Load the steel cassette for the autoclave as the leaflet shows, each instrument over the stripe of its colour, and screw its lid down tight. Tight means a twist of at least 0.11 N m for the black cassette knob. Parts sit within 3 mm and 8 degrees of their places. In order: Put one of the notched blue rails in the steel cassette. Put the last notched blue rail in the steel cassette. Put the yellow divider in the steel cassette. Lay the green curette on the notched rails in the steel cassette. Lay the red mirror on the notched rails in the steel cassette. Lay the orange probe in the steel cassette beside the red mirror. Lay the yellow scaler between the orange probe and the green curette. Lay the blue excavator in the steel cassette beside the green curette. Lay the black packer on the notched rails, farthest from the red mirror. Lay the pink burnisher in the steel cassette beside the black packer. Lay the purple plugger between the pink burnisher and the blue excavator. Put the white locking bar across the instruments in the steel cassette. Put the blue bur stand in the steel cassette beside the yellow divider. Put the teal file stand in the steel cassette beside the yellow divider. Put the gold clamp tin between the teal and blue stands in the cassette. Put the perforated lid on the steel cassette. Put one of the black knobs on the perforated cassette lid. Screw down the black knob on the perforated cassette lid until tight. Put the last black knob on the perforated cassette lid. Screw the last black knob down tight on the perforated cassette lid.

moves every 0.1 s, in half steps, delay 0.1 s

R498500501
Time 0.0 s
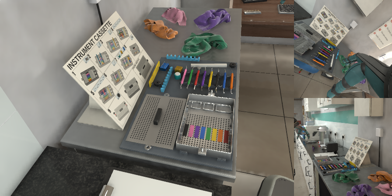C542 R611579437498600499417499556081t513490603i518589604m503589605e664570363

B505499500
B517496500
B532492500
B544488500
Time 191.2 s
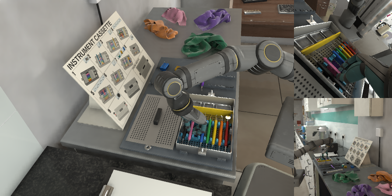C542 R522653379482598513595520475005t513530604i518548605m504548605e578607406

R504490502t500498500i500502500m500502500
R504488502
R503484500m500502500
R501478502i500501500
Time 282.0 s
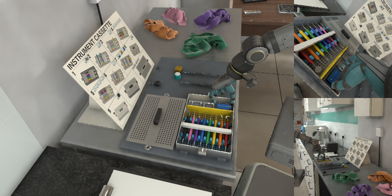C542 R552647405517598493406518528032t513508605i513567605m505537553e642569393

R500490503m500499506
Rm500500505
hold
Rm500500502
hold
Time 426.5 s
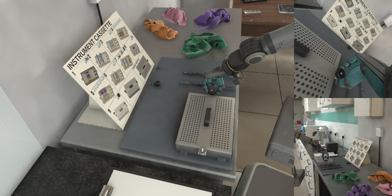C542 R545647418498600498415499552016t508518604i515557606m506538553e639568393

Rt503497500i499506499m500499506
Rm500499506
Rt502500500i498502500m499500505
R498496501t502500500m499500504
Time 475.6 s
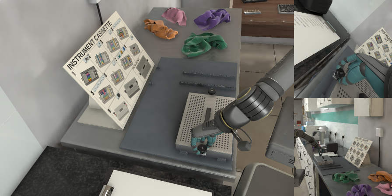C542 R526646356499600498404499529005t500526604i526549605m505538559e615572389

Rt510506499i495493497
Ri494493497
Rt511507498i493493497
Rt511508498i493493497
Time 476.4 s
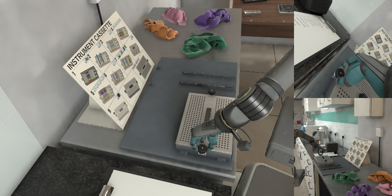C542 R526646356499600498404499529013t510521605i516555606m505538559e615572389

Rt504500499i497501499
Rt502497499i498504499
Rt500496499
Rt495497500i504502500
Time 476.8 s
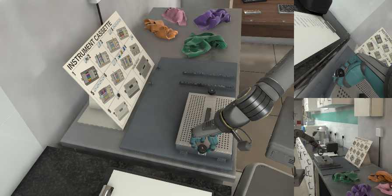C542 R526646356499600498404499529016t514519604i512558605m505538559e615572389

Rt489500500i511499500
Rt485505500i515495500
Rt486507500i512494500
Rt494509500i505492500
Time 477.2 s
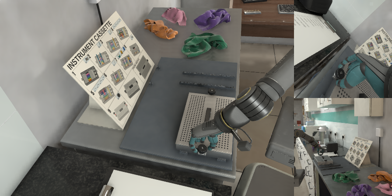C542 R526646356499600498404499529015t502519604i525556606m505538559e615572389

Rt503511500i498490499
Rt509512499i494488497
Rt510508500i494491498
Rt510507499
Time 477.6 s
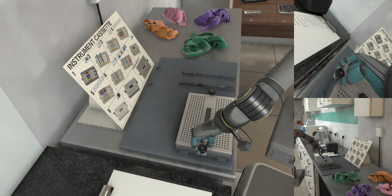C542 R526646356499600498404499529005t500526604i526549605m505538559e615572389

Rt510507499i494493497
Rt510507498i493493496
Rt511508497i493493496
Rt511509497i493492496
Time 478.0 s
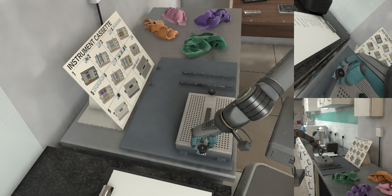C542 R526646356499600498404499529009t504523605i523552606m505538559e615572389

Rt511510497i494491497
Rt510511497i495490497
Ri496489497
Rt504501500i497500500
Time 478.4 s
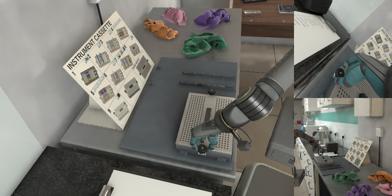C542 R526646356499600498404499529013t512520604i515555606m505538559e615572389

Rt502498500i498503500
Rt501496500i499504500
Rt498497500i502503500
Rt491499500i508501500
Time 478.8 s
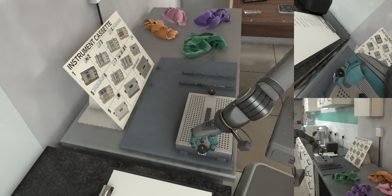C542 R526646356499600498404499529018t515518604i512558606m505538559e615572389

Rt486504500i514497500
Rt485507500i514494500
Rt491508499i508493499
Rt499510499i500491498
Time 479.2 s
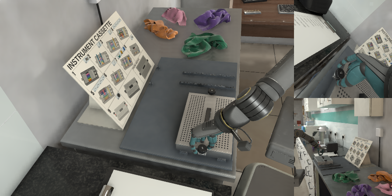C542 R526646356499600498404499529013t500521605i527555606m505538559e615572389

Rt507511499i495488498
Rt509511499i493489498
Rt510507500i495493498
Rt510506499i495493497
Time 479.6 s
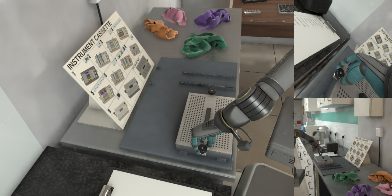C542 R526646356499600498404499529004t500526604i526549606m505538559e615572389

Rt510506499i494493497
Rt510507498i493493497
Rt511508498i493493497
Rt511509497i493492496
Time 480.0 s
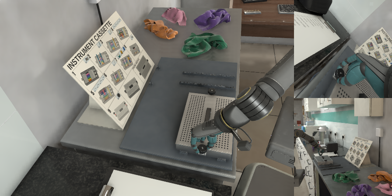C542 R526646356499600498404499529009t504523605i521552606m505538559e615572389

Rt511510497
Ri496490497
Rt507511497
Rt503498499i498502500
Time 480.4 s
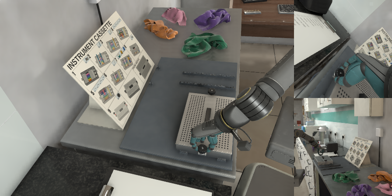C542 R526646356499600498404499529012t513521604i514554606m505538559e615572389

Rt502495500i499505500
Rt500496500
Rt494498500i505503500
Rt487502500i511499500
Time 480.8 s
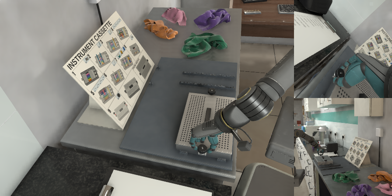C542 R526646356499600498404499529018t514517604i513559606m505538559e615572389

Rt484506500i515494500
Rt488508500i511493500
Rt497509499i504492499
Rt505510499i497489498
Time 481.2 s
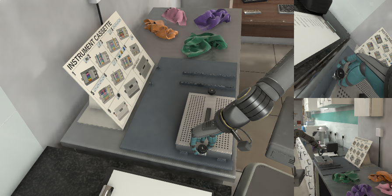C542 R526646356499600498404499529010t498523604i528553606m505538559e615572389

Rt508511499i493488497
Rt509507500i494492498
Rt509506500
Rt510506499i495493497
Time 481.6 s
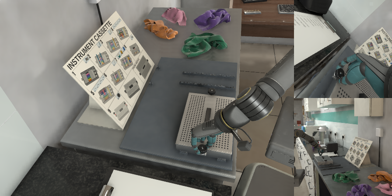C542 R526646356499600498404499529005t501526604i525549606m505538559e615572389

Rt511507498i494493497
Rt511507498i493493497
Rt512508498i493493497
Rt511509497i493492496
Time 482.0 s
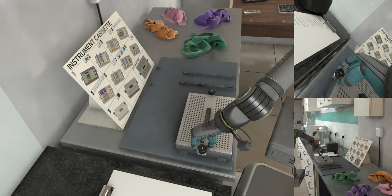C542 R526646356499600498404499529009t505523604i521552606m505538559e615572389

Rt511510497
Ri497490497
Rt506499500i497501500
Rt505497500i498504500
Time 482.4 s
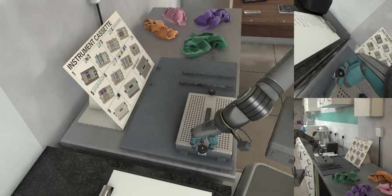C542 R526646356499600498404499528013t511521604i514554606m505538559e615572389

Rt503496500i498505500
Rt498497500i503503500
Rt490500500i509500500
Rt485504500i514496500
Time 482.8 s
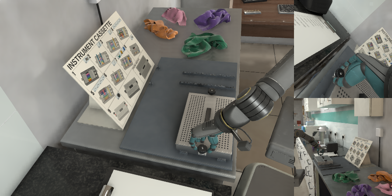C542 R526646356499600498404499529019t513517604i514559606m505538559e615572389

Rt485507500i513494500
Rt492508500i506493500
Rt501510499i499490498
Rt508512499i494488497
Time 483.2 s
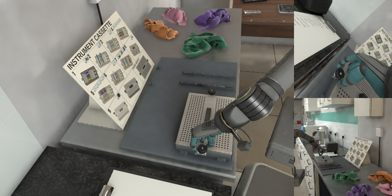C542 R526646356499600498404499529009t498524605i528552606m505538559e615572389

Rt510508499
Ri495493498
Rt510506499i495493498
Ri494493497
Rt511506498i493493497
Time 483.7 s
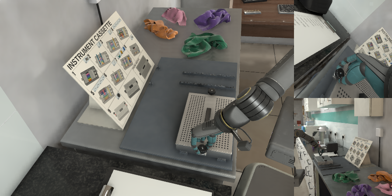C542 R526646356499600498404499529005t501526604i525549606m505538559e615572389

Rt513507498i493493497
Rt513508498i493493497
Rt513509498i494492497
Rt513510498
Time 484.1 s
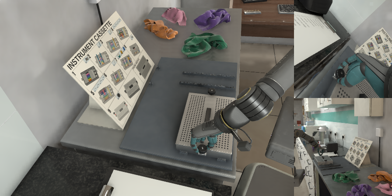C542 R526646355499600498404499528009t504523604i519552606m505538559e615572389

Rt510499500i495502500
Rt510497500i497504500
Rt508495500i497505500
R501500502500502500500t503497500i501503500
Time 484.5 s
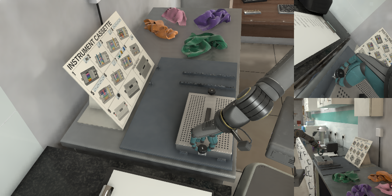C542 R526646356499600498404499528015t510520604i513556606m505538559e615572389

Rt494499500i507501500
Rt487503500i513497500
Rt484507500i514494500
Rt489508500i509493500
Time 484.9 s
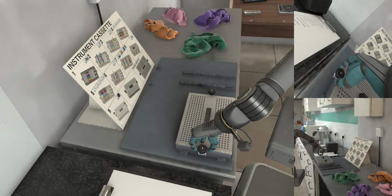C542 R526646356499600498404499529018t508517604i519558606m505538559e615572389

Rt498509500i502491499
Rt506511499i496489497
Rt509511499i493488497
Rt510507499i494492497
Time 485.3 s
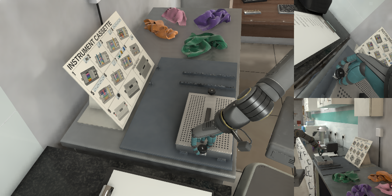C542 R526646356499600498404499529005t499526604i527549606m505538559e615573389

hold
Rt511506499i494493497
Rt512507499i493493497
Rt513507498i492493497
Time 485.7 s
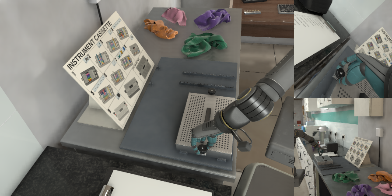C542 R526646355499600498404499529006t500525604i524550606m505538559e615572389

Rt514507498i493493497
Rt512509497i493492496
Rt512510497
Ri497490497
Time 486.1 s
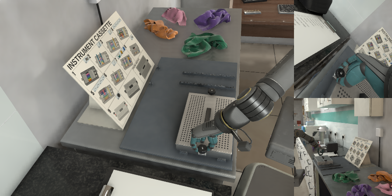C542 R526646356499600498404499529011t507522604i516554606m505538559e615572389

Rt508508498i498492498
Rt508501500i498499500
Rt508495500i497504500
Rt507495500i498505500
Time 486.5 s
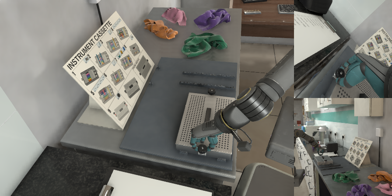C542 R526646356499600498404499529014t509521604i514556606m505538559e615572389

hold
Rt500498500i500502500
Ri501501500
Rt500501500i500499500
Rt500501500i500500499m500500501
Rt499501501i500501500m500499503
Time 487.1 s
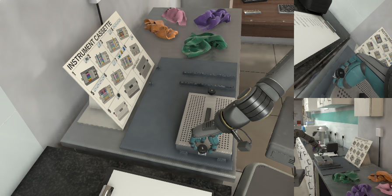C542 R526646356499600498404499529019t514517604i513559606m505538559e615572389

Ri500502500
Rt499499501i500503500
Rm500500501
R500500503
Ri500501500
hold
R501500502
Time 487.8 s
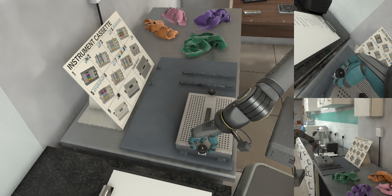C542 R526646356499600498404499529021t513516605i513563605m505537562e615573389

hold
hold
R500500503
hold
R500502503
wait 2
R498500501
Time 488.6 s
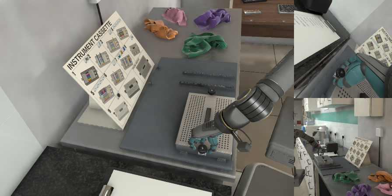C542 R526647356499600498404499529021t513516605i513563605m505537562e615573389

R498502501
hold
hold
R501500502
